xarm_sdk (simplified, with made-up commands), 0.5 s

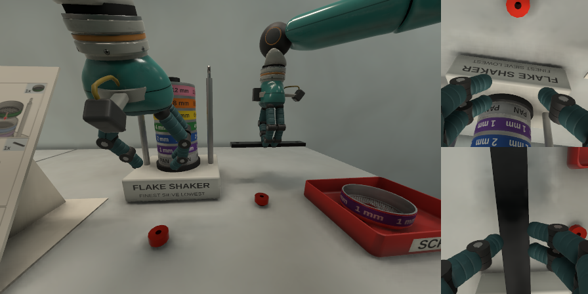R 538 -257 119, 0 0 -100, -98 21 0, 22, tips 0 -19 145, 12 20 146, -12 20 146. L 442 12 122, 44 -9 -90, 14 99 -4, 44, tips 0 32 146, 12 -30 147, -12 -30 147. Base. Head -16 14. Camera 191 -26 201, 93 -27 -25, -28 -96 0
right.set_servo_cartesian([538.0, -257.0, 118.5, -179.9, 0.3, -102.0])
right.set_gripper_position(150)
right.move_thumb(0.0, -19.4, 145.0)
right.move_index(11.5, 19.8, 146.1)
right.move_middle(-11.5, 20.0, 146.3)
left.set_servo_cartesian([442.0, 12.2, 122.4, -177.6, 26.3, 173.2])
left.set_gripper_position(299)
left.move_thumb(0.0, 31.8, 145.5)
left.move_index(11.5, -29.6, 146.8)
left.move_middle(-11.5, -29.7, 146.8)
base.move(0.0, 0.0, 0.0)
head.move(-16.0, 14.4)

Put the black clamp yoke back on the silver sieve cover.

right.set_servo_cartesian([538.0, -257.3, 245.3, -180.1, 0.2, -102.0])
right.set_gripper_position(49)
right.move_thumb(0.0, 0.6, 136.5)
right.move_index(11.5, 3.1, 140.2)
right.move_middle(-11.5, 3.8, 140.8)
left.set_servo_cartesian([416.7, 29.0, 105.7, -177.0, 17.1, 177.6])
left.set_gripper_position(298)
left.move_thumb(0.0, 31.1, 145.5)
left.move_index(11.5, -29.4, 146.7)
left.move_middle(-11.5, -30.4, 147.0)
base.move(0.0, -0.1, 0.0)
head.move(-15.9, 14.4)
